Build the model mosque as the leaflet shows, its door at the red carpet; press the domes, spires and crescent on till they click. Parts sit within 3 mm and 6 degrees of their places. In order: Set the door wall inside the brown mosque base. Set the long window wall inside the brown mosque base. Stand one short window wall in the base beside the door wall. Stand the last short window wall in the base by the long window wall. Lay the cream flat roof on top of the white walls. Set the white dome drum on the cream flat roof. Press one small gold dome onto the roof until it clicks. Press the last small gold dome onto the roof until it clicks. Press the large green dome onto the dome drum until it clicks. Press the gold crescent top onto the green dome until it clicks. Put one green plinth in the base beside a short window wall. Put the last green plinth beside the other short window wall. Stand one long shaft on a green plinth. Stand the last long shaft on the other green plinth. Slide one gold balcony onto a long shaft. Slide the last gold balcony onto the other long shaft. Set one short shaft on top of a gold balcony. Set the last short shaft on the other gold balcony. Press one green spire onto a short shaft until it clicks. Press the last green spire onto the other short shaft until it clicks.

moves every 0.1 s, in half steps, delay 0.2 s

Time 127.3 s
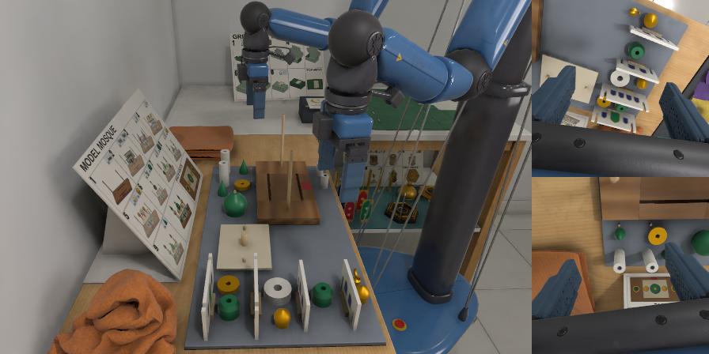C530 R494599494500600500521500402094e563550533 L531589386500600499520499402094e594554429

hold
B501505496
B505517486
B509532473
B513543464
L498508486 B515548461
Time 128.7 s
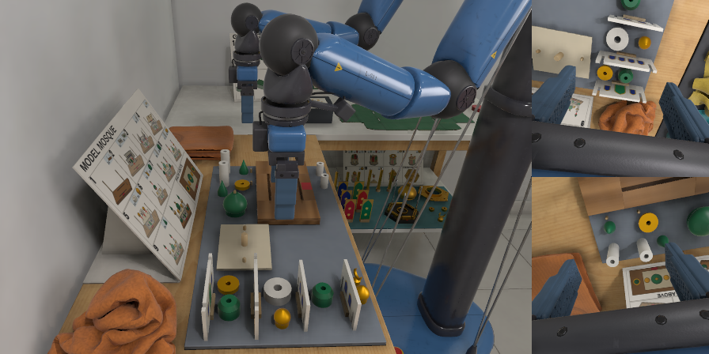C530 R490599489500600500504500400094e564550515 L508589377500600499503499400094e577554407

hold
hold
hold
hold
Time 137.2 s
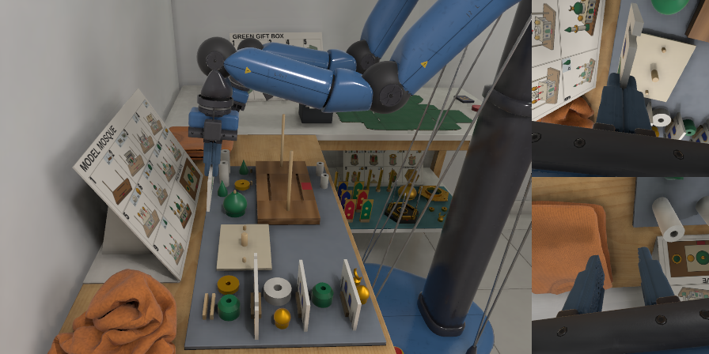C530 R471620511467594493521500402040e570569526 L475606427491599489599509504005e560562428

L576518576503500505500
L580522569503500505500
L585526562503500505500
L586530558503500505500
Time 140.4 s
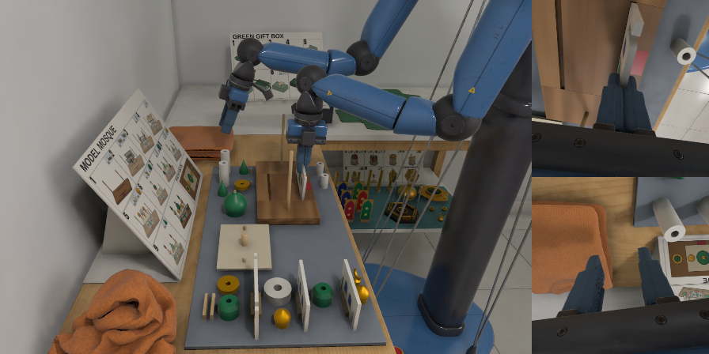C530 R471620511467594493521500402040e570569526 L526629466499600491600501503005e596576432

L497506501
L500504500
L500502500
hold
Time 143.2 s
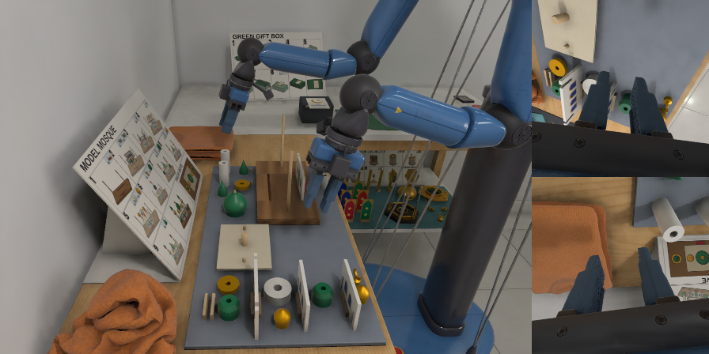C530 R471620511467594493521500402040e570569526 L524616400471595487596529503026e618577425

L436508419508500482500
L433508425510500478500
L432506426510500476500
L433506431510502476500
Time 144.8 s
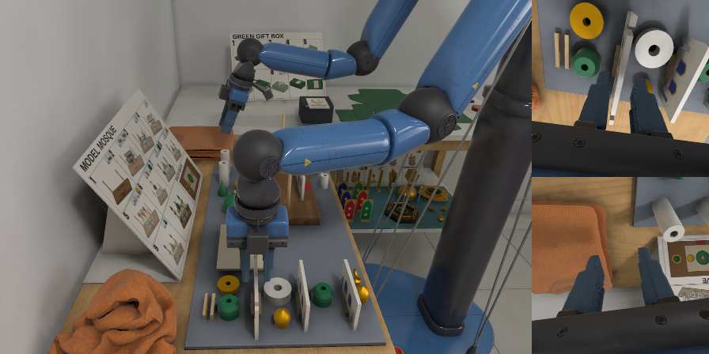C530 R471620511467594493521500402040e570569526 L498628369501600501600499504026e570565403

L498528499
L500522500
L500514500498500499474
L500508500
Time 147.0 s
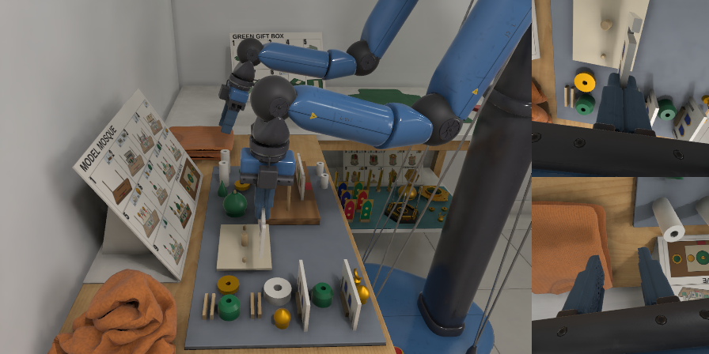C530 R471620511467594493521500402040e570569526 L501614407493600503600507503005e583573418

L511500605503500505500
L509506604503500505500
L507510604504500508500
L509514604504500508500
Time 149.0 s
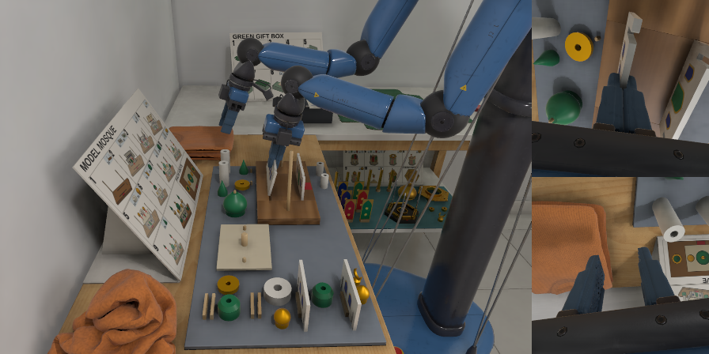C530 R471620511467594493521500402040e570569526 L507627469479598508598520504005e592575432

L504504495
L505504491
L508504490
L506506489501500498500
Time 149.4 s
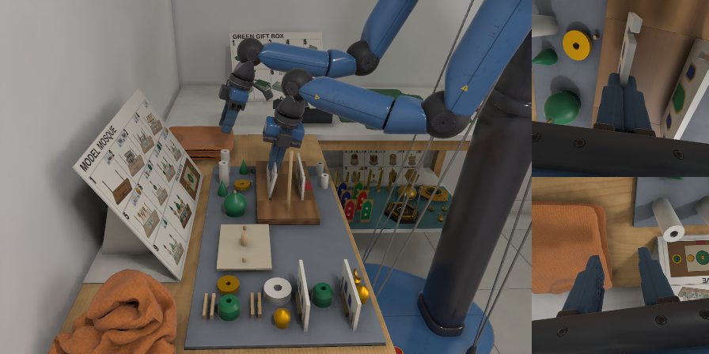C530 R471620511467594493521500402040e570569526 L507628468479598507598521504005e593575432

L499504489501502490500
L493502489503500480500
L491502489502500475500
L491502490499500477500
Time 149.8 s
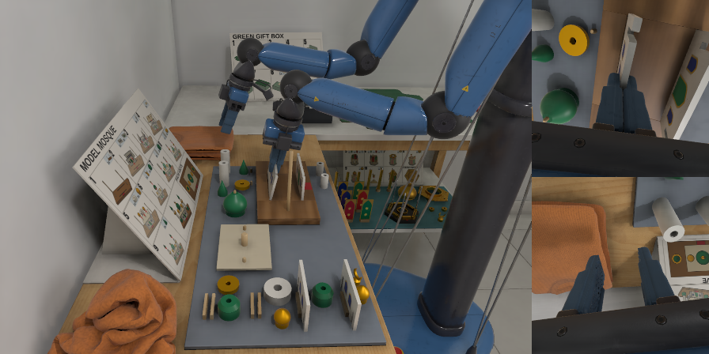C530 R471620511467594493521500402040e570569526 L507629466488599509599511503005e589574432

L492504493492500485500
L495508496488500492500
L497508497485500495500
L499508497486500497500
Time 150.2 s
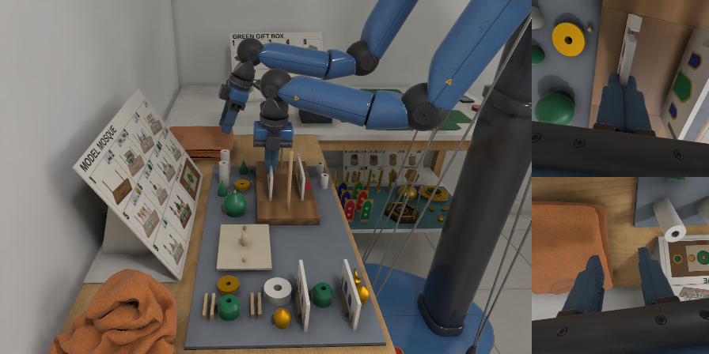C530 R471620511467594493521500402040e570569526 L505630466499600505600500503005e581571435

L498506499
L498504499
hold
hold
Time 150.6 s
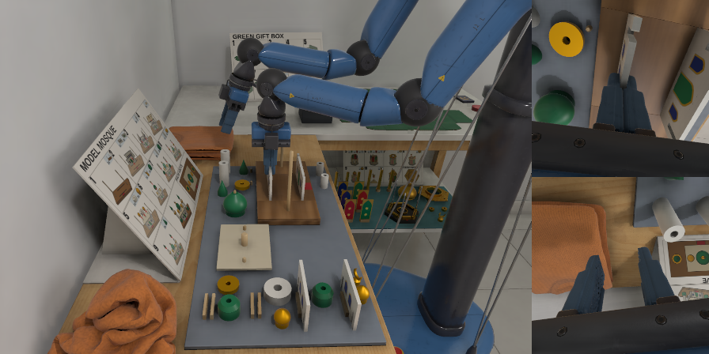C530 R471620511467594493521500402040e570569526 L505630467501600501600499503005e579570436

hold
L499504497497500501515
L499504497497500501514
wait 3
L499498502498500499500
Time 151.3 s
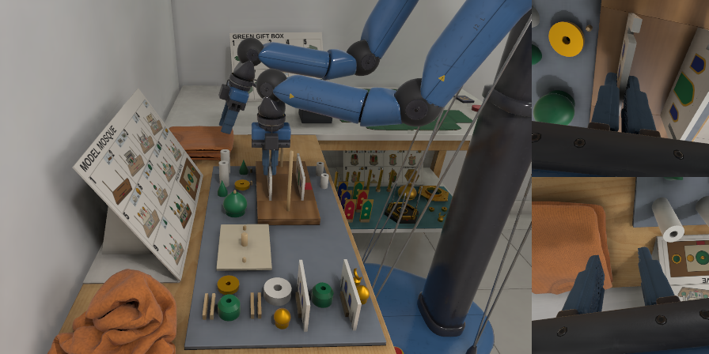C530 R471620511467594493521500402040e570569526 L505631466500600501600500503019e579570436

L502490494
L502478482
L503462461
L503442440
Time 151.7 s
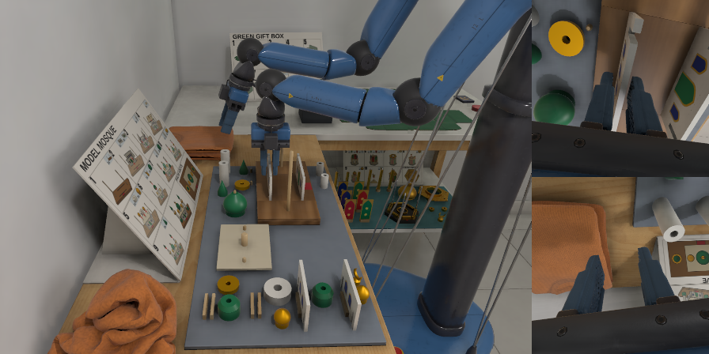C530 R471620511467594493521500402040e570569526 L505630465501600500600499503019e579571436

L503438423498500499507
L500448411
L495470403494500500500
L490490398490500499500
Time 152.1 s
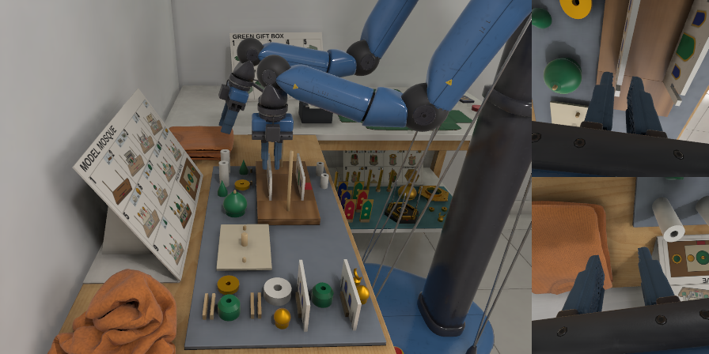C530 R471620511467594493521500402040e570569526 L505618451500600500600500503019e582572431

L490500393490500499500
L490504393489500501500
L496506393487500500500
L502506393487500500500
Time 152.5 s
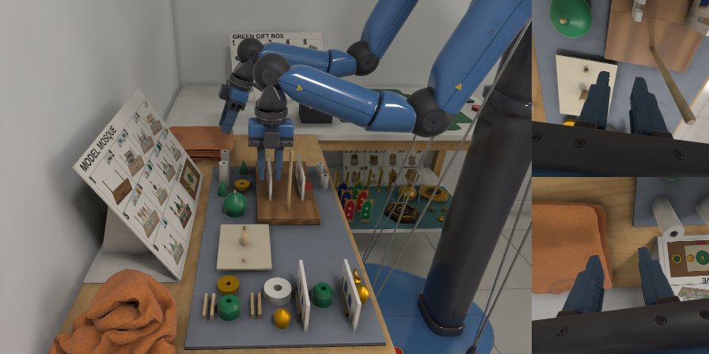C530 R471620511467594493521500402040e570569526 L503616426501600493600500503026e581572425

L510506394489500501500
L519506394489500501500
L527508395487500500500
L535508398488500498500
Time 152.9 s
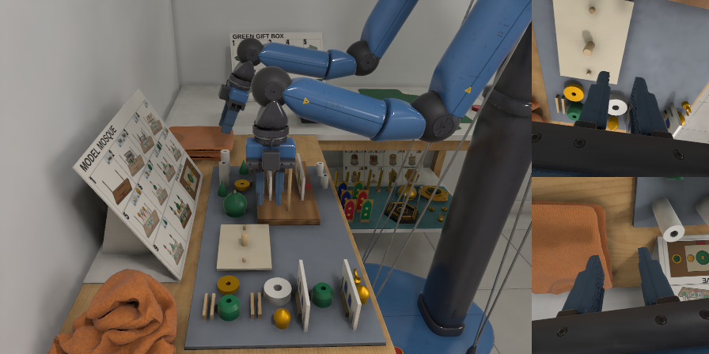C530 R471620511467594493521500402040e570569526 L505617402501599485600500503026e583573420

L540508401490500499500
L543510403489500501500
L540516412489500501500
L535526427492500499500
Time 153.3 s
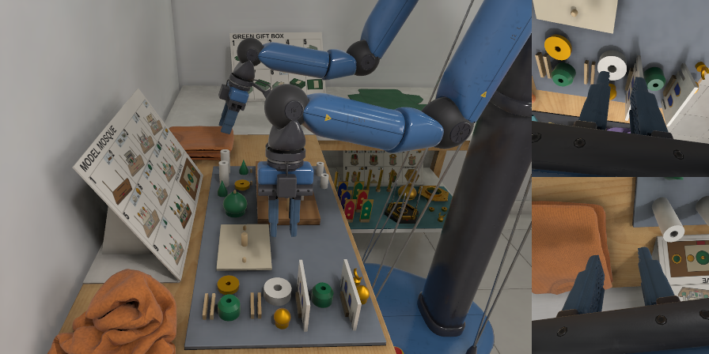C530 R471620511467594493521500402040e570569526 L514619380501597477600500503026e589574416

L523532451494500500500
L510530478
L503520497
L502508501
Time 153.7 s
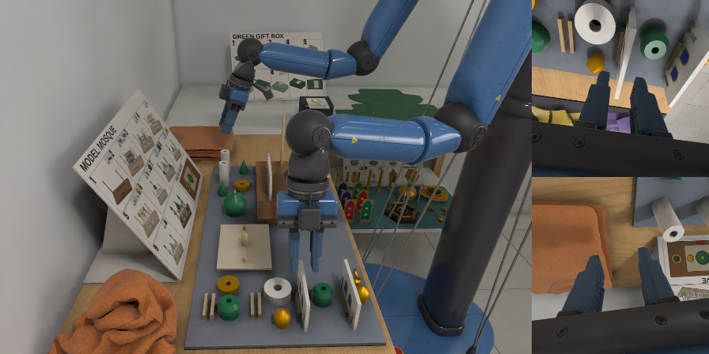C530 R471620511467594493521500402040e570569526 L519626368501596473600500503026e592575415

hold
L500500500
hold
L500504500
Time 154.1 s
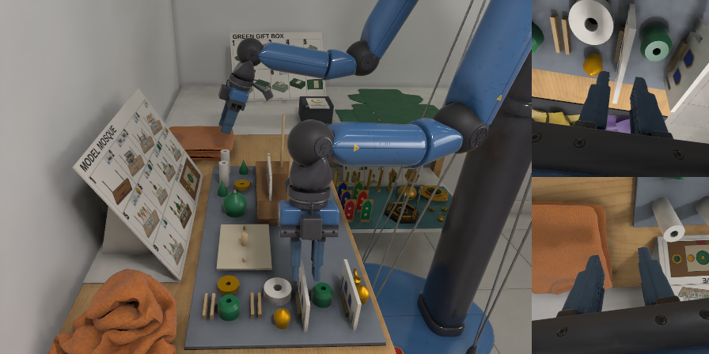C530 R471620511467594493521500402040e570569526 L519627369501596473600500503026e592575415

L500514500
L500524500498498499500
L500532500
L501528498
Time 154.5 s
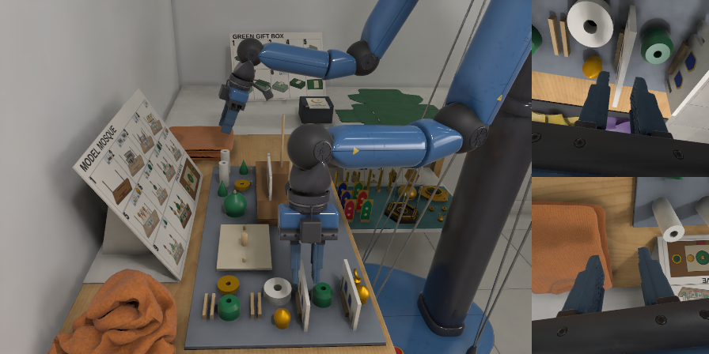C530 R471620511467594493521500402040e570569526 L519630368502596473600499504026e592575415

L501518498
L500508500500500500474
L500504500
L500502500
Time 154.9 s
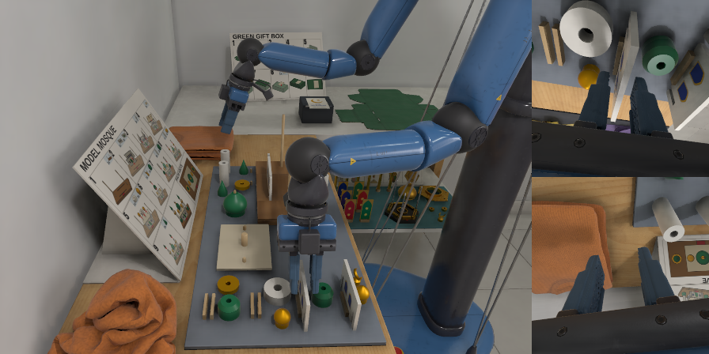C530 R471620511467594493521500402040e570569526 L519635368502596472600499504026e592575415

hold
hold
hold
hold
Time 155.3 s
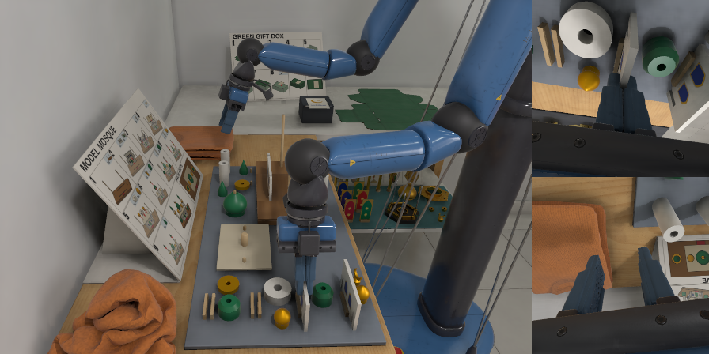C530 R471620511467594493521500402040e570569526 L519635368502596472600499504005e592575415

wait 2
L500480500
L501456504500502500500
L500434519498510499500
L500424538496518499500
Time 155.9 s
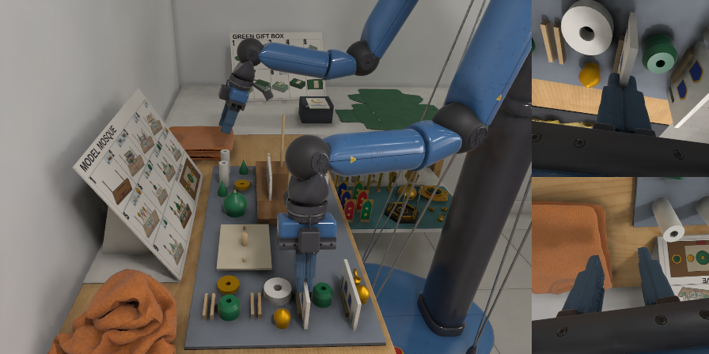C530 R471620511467594493521500402040e570569526 L519630369501596472600499503005e592575415

L500434555494528500500
L500448568492534499500
L501458572492536499500
L499460571492536499500
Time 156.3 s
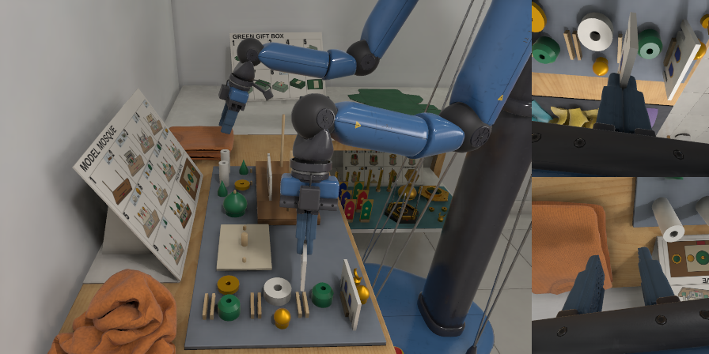C530 R471620511467594493521500402040e570569526 L519615382494594467598499480005e597576419

L498458569493534502500
L500458570493534502500
L501458572493536502500
L501458572493536502500
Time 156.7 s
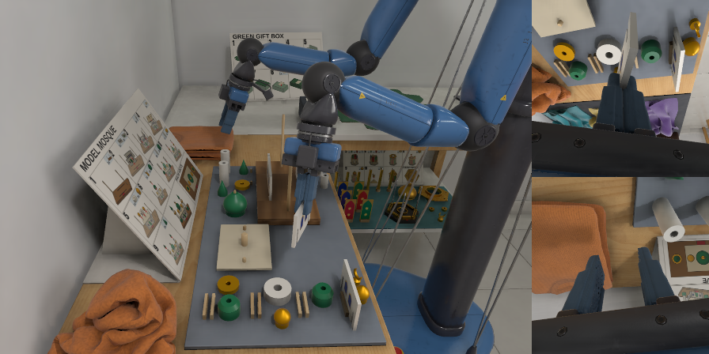C530 R471620511467594493521500402040e570569526 L518605398484592464589498455005e603577423

L498458573493536502500
L498458573494536504500
L498458573494536504500
L498458573494536504500
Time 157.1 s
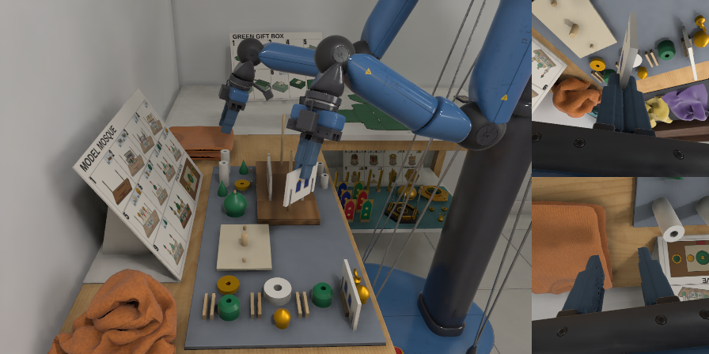C530 R471620511467594493521500402040e570569526 L518597412473590465576497435005e607577424

L498458573494534506500
L500458574496534507500
L498464575497536503500
L496474575497536501500
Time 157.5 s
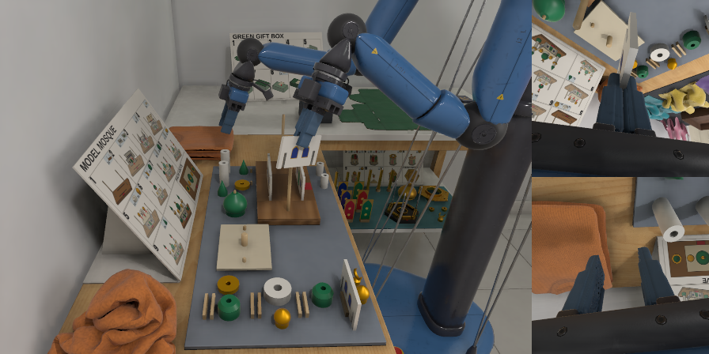C530 R471620511467594493521500402040e570569526 L518588428461587469556496417005e607577425

L492496569497534495500
L490520560498534487500
L489542551498532480500
L487556544497528478500
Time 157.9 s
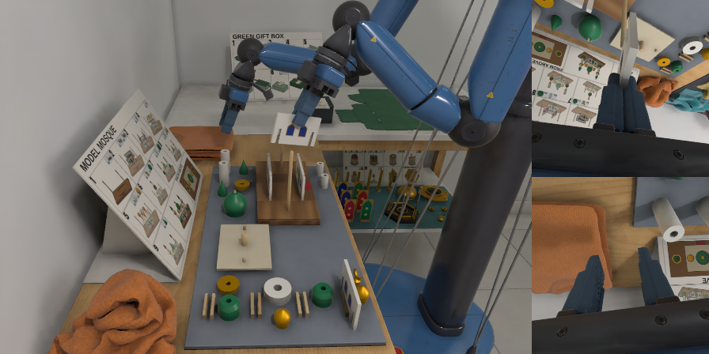C530 R471620511467594493521500402040e570569526 L517587444457588478532492405005e604577427

L487564540493526477500
L488564536492524478500
L491566527495518484500
L495564515497512491500
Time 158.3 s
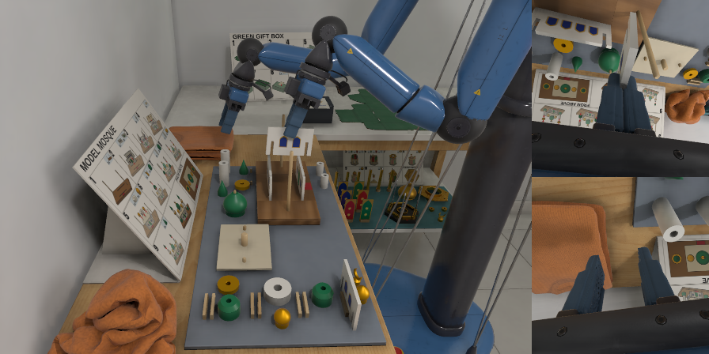C530 R471620511467594493521500402040e570569526 L514600453469593482510484402005e598576430

L498548506499506496500
L500532500
L500516500500500500500
L502504501
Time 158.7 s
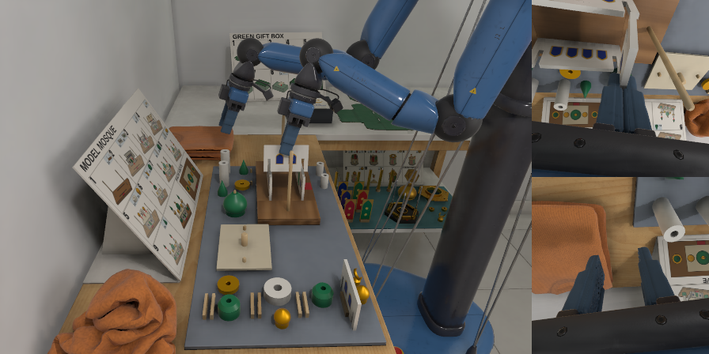C530 R471620511467594493521500402040e570569526 L513612455473595482503482402005e598576430

hold
hold
L500502500
L503506499
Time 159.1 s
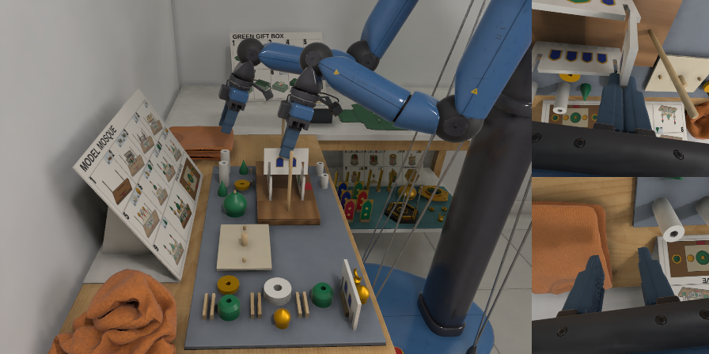C530 R471620511467594493521500402040e570569526 L513612455473595482503482402005e598576430

L504508499
L503506499
L501504503
L501504504
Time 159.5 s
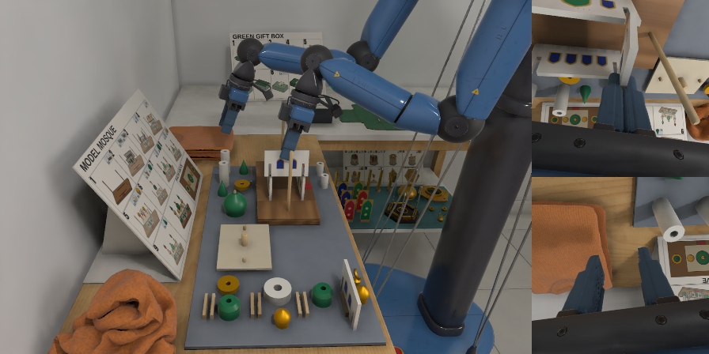C530 R471620511467594493521500402040e570569526 L513614455473594482503482402005e599576430

L500504506
L499504504503500499500
L499502497513500500500
L501502492521500501500
